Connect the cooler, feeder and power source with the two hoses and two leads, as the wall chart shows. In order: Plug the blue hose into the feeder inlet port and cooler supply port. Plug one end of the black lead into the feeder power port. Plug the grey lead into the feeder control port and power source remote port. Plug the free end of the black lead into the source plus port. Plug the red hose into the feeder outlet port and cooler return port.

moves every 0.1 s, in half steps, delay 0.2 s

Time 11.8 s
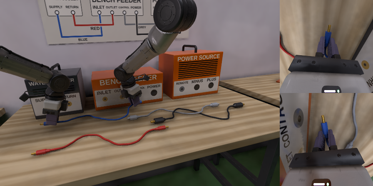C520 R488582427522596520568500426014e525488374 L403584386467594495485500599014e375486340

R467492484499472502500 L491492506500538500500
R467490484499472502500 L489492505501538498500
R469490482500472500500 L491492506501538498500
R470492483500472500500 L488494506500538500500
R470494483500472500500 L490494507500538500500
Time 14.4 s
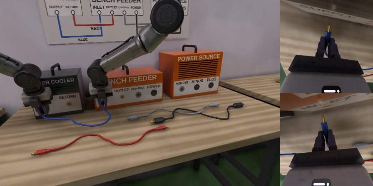C520 R450576416492596529597500525014e520489383 L390578398492594532596500526014e345474354

R519500514 L483500503
R516500519 L482500507
R506500519 L489500512
R497500515 L495500514
R496500512 L497498515
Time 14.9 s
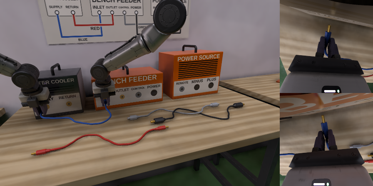C520 R452576419492596529597500525014e522488385 L387578399492594532596500527014e344474354

R496500512 L498498513
R495498516 L495498514
R496498522 L494500518
R497498525 L495500521
L493498520
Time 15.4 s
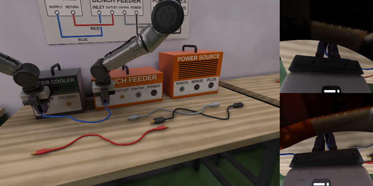C520 R451576422492596528597500526014e521489387 L386578402492595532596499526014e343473356

R498498516
R499498514 L495498511504500501500
hold
hold
R498496523504500501500 L491496519
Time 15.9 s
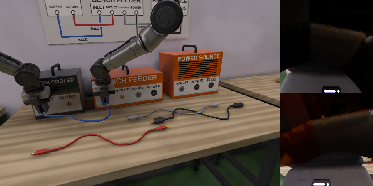C520 R451576423492596527597500526014e521489387 L386578403492594532597499526014e344473357

R494494532 L490496527
R492494539 L487496535503500502500e499498519
R491492543506502502500 L487496538e500498520
R492492539 L487496538
R492492539509500501500 L490496535506498502500
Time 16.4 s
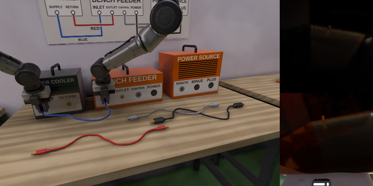C520 R451576424493596527597500526014e520489389 L385578405492594532597499526014e343473359

hold
R491494536 L490496527
R496494519504502501500 L495498511502500501500
R499496504502502501500 L499498494500500500500
R500498500 L500500490
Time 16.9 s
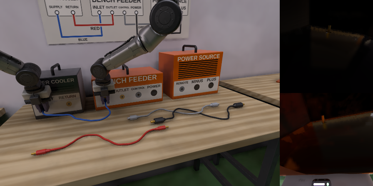C520 R451576424493596527597500526014e520489389 L385578405492594532597499526014e344473359

Re506500502
R503498500
hold
R502498501502500501515 L501500491499500502515
R500498503 L500500493
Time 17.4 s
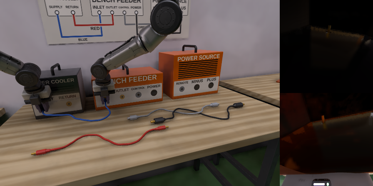C520 R451576424492596528597500526014e521489388 L385578405492594533597499526014e344474358

R501498506 L502500494
hold
hold
hold
hold
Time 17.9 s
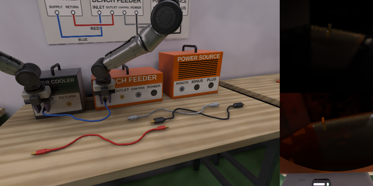C520 R451576425492596528597501526029e521489389 L386578405491594532597500526029e344474357

hold
R501492496 L501490496
R503482490 L502480487500498500500
R508464479500504500500 L507464473500496500500
R512450469500510500516 L516452465500490500516e477484474
R524450463501518498500 L518452461500482500500
R531458464501526498500 L520458463500474500500
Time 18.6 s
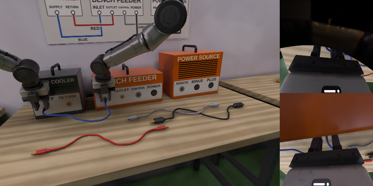C520 R452569421493596528597501523029e526488385 L387571400490594532596500529029e340471353

R536464464500532500500 L523464462500468500500
R538464465500534500500 L524466460500466500500
R538466465500534500500e526488454 L523466462500466500500
R536466464500534500500 L520466463500466500500
R536466464500534500500 L521466464500466500500
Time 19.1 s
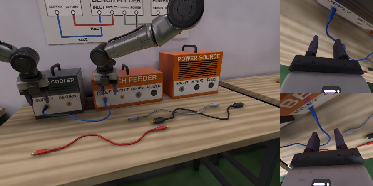C520 R462559411501596529600501496045e533485372 L393561390482594528584500554045e341471344

R536466464500534500500 L524464463500468500500e510504473
R534468468501532498500 L524464463500468500500
R530472470501530498500 L522468466500470500500
R522480474498522499500 L516478472500478500500
R515486483500514500500 L510488483500486500500
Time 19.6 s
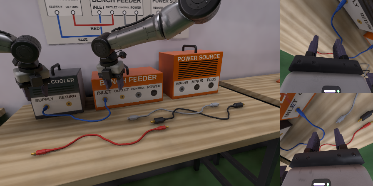C520 R471550402510596528594501465045e538481359 L399551380475594521563499577045e344472336

R506492495500508500500
L501498498500498500500
hold
hold
B500499500
B500495500
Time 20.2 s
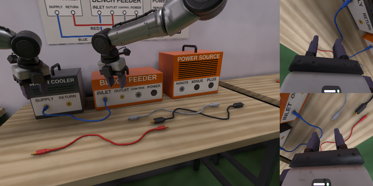C520 R473548400511596527592500460045e539480356 L400550379474594520560499580045e345472334

B500486500
B500475500
B499464500
B499454499
B500446499
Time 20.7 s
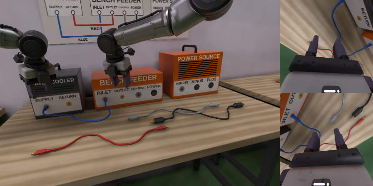C520 R481548403511596527592500460045e548480358 L408550381474594520560499580045e353472336

B500440499
B500435500
B500432500
B499429499
B499429499
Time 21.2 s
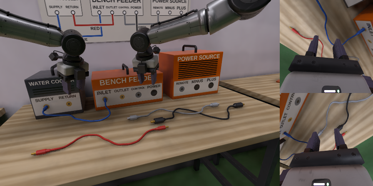C520 R515548412511596527592500460045e578480367 L442550391474594520560499580045e383472345

B500430499
B500433500
B500437499
B500444499
B500452499
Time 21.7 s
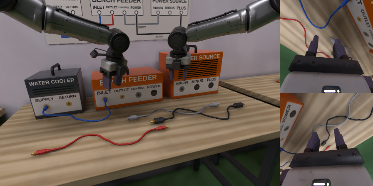C520 R547548421512596527592500460045e612480376 L474550400474594520561499580045e418472355

B500460500
B500469500
B500480500
B500491500
L496500499
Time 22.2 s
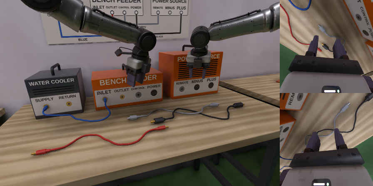C520 R566548426511596527592500460045e631480381 L493550405474594520561499580045e436472360

hold
hold
R502500501
hold
hold
R500500500 L505504496500496500500
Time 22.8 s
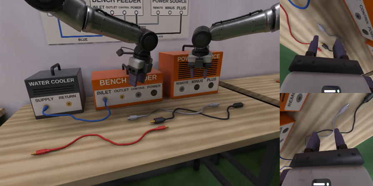C520 R565548426511596527592500460045e631480381 L492550405474594520561499580045e437472360

L512508494500490500500
L524520490500480500500
L534530488500472500500
L542534486500468500500
L543536485500466500500
L543536482500466500500
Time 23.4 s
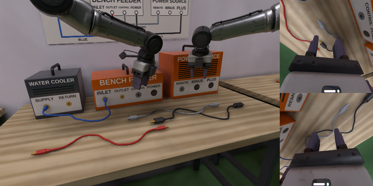C520 R565548426511596527592500460045e631480381 L498555403471594516547499588045e446477358

L544536480500466500500e557522492
L543538482500466500500
L539538487500466500500
L538540485500466500500
L535542486500466500500
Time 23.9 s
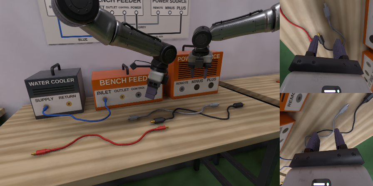C520 R565548426511596527592500460045e631480381 L509565399468594507518499598045e462483356

L532542486500468500500
L529538484500470500500
L521528488500478500500
L513520492500486500500e518504506
L505510496501492498500
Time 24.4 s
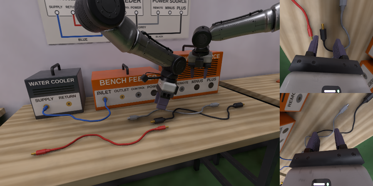C520 R565548426511596527592500460045e631480381 L517575395467594497490500599045e476486355

hold
L500500500500500500500
hold
L502504501500500500500
L498520499500492500500
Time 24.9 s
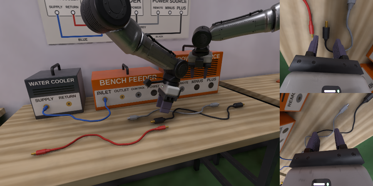C520 R565548426511596527592500460045e631480381 L518577394467594496485499599045e476486355

L497538500500484500490e530504502
L497550500500482500500e545504503
L498554499500486500500e550504507
L500544497500492500500
L498528499
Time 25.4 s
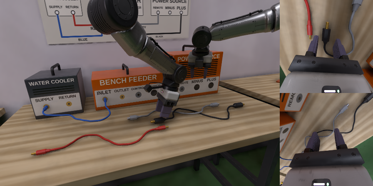C520 R565548426511596527592500460045e631480381 L517585394468594492475499597045e485487357

L497514500
L500508500500500500466
L502504501
L500502500
hold
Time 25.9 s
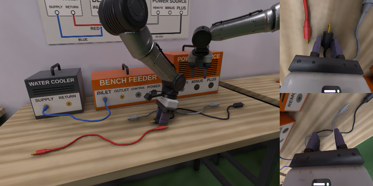C520 R565548426511596527592500460045e631480381 L517591394468594492473499596024e488488359

hold
L500494500
L502484501500504500500
L502472507500512500500
L503468512500522500500
L502474521500532500500
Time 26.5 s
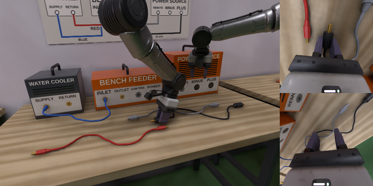C520 R565548426511596527592500460045e631480381 L517589395468594492475499597023e486487357

L501484526500538500500
L503490530500540500500
L503492530500540500500e480504525
L505492531500540500500
L503492530500540500500
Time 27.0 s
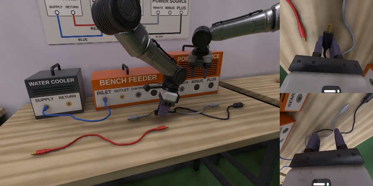C520 R565548426511596527592500460045e631480381 L518584400467594502505499600023e481488360

L507492528501538498500
L506492529501540498500
L506494529500540500500
L507494528500540500500
L509492529500540500500e482500529
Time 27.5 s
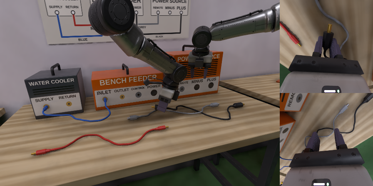C520 R565548426511596527592500460045e631480381 L520582408470594514540499592023e477488365

L507492528500540500500e479500532
L503492530500540500500
L503492527498540499500
L506492526498540499500
L508492530500538500500
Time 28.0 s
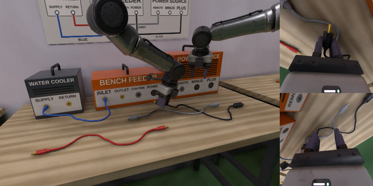C520 R565548426511596527592500460045e631480381 L522580415478594524572499569023e472488372

L506492532500538500500
L503492537500540500500
L496498546500540500500e479494546
L494502552500536500500e481494553
L493504547500528500500
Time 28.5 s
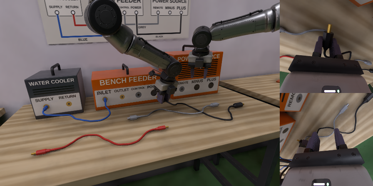C520 R565548426511596527592500460045e631480381 L523578423486594530590500543023e467487381

L498502530500518500500
L501502513
hold
hold
hold
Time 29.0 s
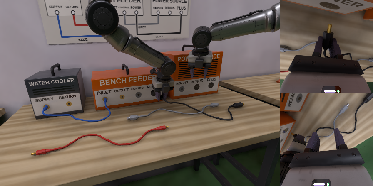C520 R565548426511596527592500460045e631480381 L522579431492594532597500526023e466486387

hold
L491500506
L482498511
L480498520
L486500522
L493500520
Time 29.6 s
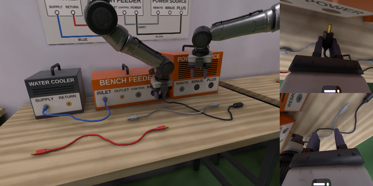C520 R565548426511596527592500460045e631480381 L519579434492594532596500526023e464486388

L498500516
L498500513
L497500515
L493500517
L493500517
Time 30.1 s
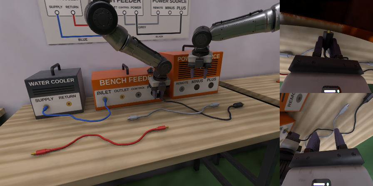C520 R565548426511596527592500460045e631480381 L518579438492594532597500526023e465486390

hold
hold
hold
L494498515503500500500
L491498526
L490498530503500502500
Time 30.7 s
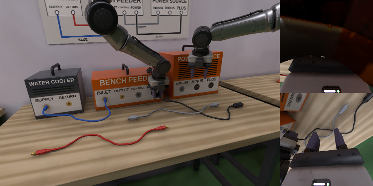C520 R565548426511596526592500460045e631480381 L517579439492595532597499526023e464485391

L489496529503500502500
L490494530e497496518
L489494529
L491494523
L493494520
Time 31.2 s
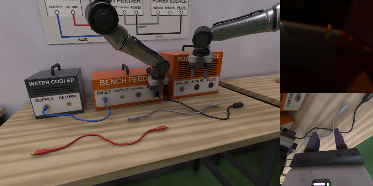C520 R566548425511596526592500460045e631480381 L517579442492595532597499526023e464485394

L495494506
L499494492502500501500
L499494487500500500500
hold
hold
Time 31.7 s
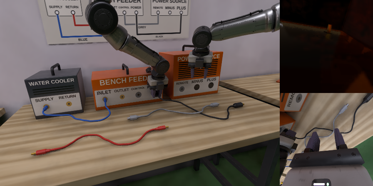C520 R565548426511596527592500460045e631480381 L516579442492595532597499525023e464485393

L500496490502498501515
hold
L500496493
hold
hold
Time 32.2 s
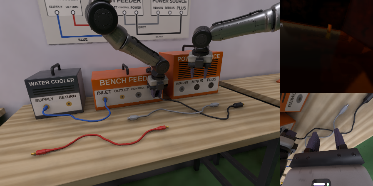C520 R565548426511596527592500460045e631480381 L516579441492594532597499526031e464485392

L500500500500500500500
hold
hold
hold
R503502500500502500496 L501492496
R506506499500506500500 L503482490
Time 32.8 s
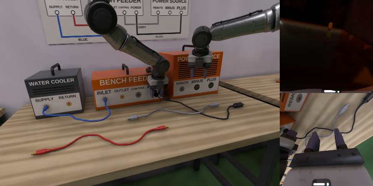C520 R565548426511596527592500460045e631480381 L517578441492594532597499526038e464485392

R513512499500510500500 L502470477500498500500
R517518500500516500500 L501462468500494500505
R519522501500518500500 L491466464500484500500e477496471
R519522504500518500500 L480478463500474500500e481496469
R518522506500518500500 L472486467500466500500e484498464
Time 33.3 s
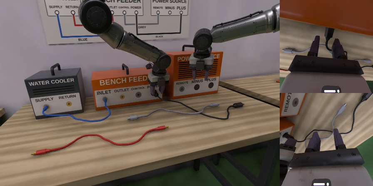C520 R569552426514596525587500450041e631480380 L516571435491594531595499531040e459484387

R518522506500520500500 L470490466500462500497e489500460
R520522503500520500500 L472492467500462500500
R522520504500518500500 L470492466500462500500
R520520503500518500500 L470492466499462502507
R518520506500518500500 L470490466500462503500
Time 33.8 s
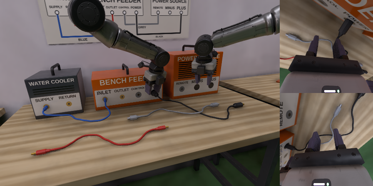C520 R574558427518596522577500436041e629480378 L509568426481595527580499560040e456484377

R518520503500518500500 L470492466502462501500
R518520503500518500500 L472494464500462500500e490494466
R519522501500520500500 L473496466500462500500e492494470
R520524507500520500500 L474500468500462500500
R521524505500518500500 L475510467500462500500
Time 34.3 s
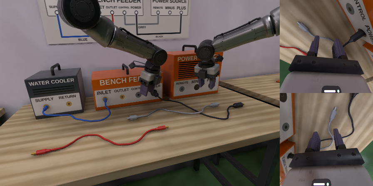C520 R579563428522596519565500424041e627480377 L502566418473594519555499583040e454483367

R521524505500518500500 L478518469500462500500
R521522505500518500500 L480524473500462500500
R521522505500518500500e495504506 L482526474500462500500
R521522505500518500500e497504508 L480526476500462500500
R521522505500520500500e492504507 L480526476500462500500
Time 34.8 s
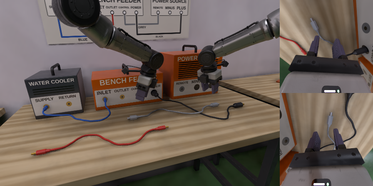C520 R585569429524596515552500415041e625481378 L496571410468595508524499597040e457482360

R519522504500520500500 L480524476500464500500
R516522502500516500500 L481522479500466500500
R512516501500512500500 L486516482500474500500e505502494
R507510500500508500500 L493512490500484500500
R504504501 L495506496
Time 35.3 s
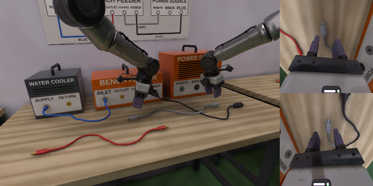C520 R589575430526596511538500408041e623482379 L491577404467595498493499600040e460483356

L498502499500498500500
hold
hold
R494520495500508500500 L498518499500490500500
R489540492500518500490 L498538496500482500490
R489550492500520500500 L498552496500480500500
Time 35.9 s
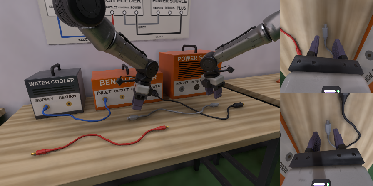C520 R590576430527596511536500407041e622482379 L490578404467595497489499599040e461483356

R496548495500516500500 L500552497500484500500
R500540497 L501542498
R500528500 L503528500
R496516499 L500516500
R497510500500500500470 L500508503500500500470
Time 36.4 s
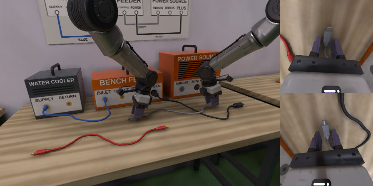C520 R588587428528596507524500403031e613485383 L490590403468594493476499597030e468486360

hold
R503502500 L498502499
hold
hold
R501494498 L500494497
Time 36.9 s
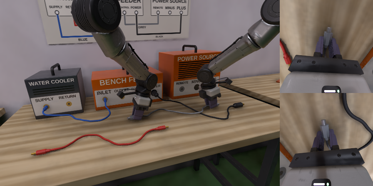C520 R588589429528596507524500403020e612486384 L490591404468594493476499597019e469486361

R501482498500496500500e518496493 L498484499500504500500e484494495
R497468500500488500500e527492490 L498470503500512500500e471492492
R494458505500478500500 L499460509500522500500
R487458508500468500500 L501462508500530500500
R484462508500462500500 L501468508500536500500
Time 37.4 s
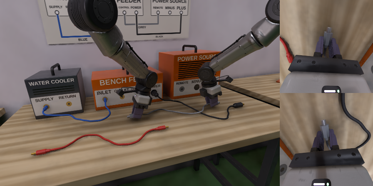C520 R588584429527596509530500405020e617484382 L489587404468594495482499598019e464485359

R483468510500460500500 L502472511500538500500
R483470513500460500500 L502472511500540500500
R485472511500460500500 L506474512500540500500e470490508
R484472508500460500500 L506476512500540500500e469490512
R486472509500462500500 L505474514500538500500
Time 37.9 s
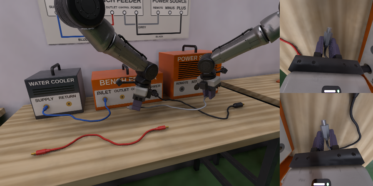C520 R583575431523596517560500420020e624483382 L490578406468594506515499599019e457482359

R483472510500462500500e530496520 L506474512500538500500
R476478510500460500500e522500524 L508476513500538500500
R468486506500460500500e514502525 L510480517500538500500
R462492505500460500500 L513486519500538500500
R462494507500460500500 L517490520500540500500
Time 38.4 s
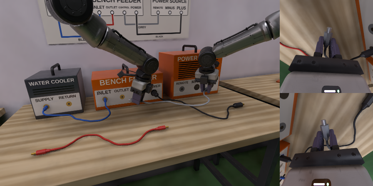C520 R578569434515596524584500446020e631482387 L492572410471594516548499588019e450480362

R464496509500462500500 L522494521500540500500
R464498506499462502500 L521496523500538500500
R463498503499460502500 L521498523500538500500e492500531
R465498507500460500500 L520498524500538500500
R467508515500460500500 L516506529500538500500
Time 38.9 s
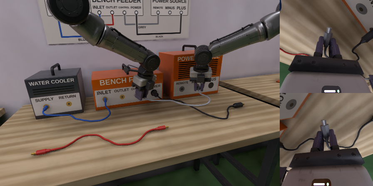C520 R568568435506596528598500479020e630483394 L497570415478594525575500566019e448480368

R468522526500462500500 L514518532498538499500
R472532534500462500500 L507532538498538499500
R475538538500464500500e481510560 L501540540500536500500
R482532531499472502500 L496536532500526500500
R489520522499482502500 L496522522501516498500
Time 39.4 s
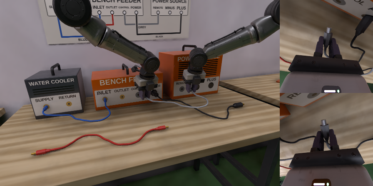C520 R559572441496596529599500514020e627486406 L500575423488595531593500536019e449481378

R496510509 L499510509500508500500
R497504500500498500500 L499502502500504500500
R500500500
hold
hold
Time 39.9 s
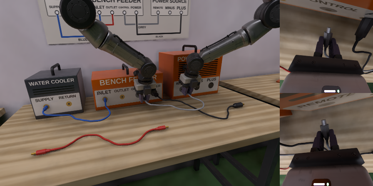C520 R557576445492596528597500525020e625486410 L500579427492594532597499526019e449481381

hold
R507500510 L491498506
R513500519 L483498513
R510500527 L482498521e488492516
R501498526 L486498522
R497498520 L490498520
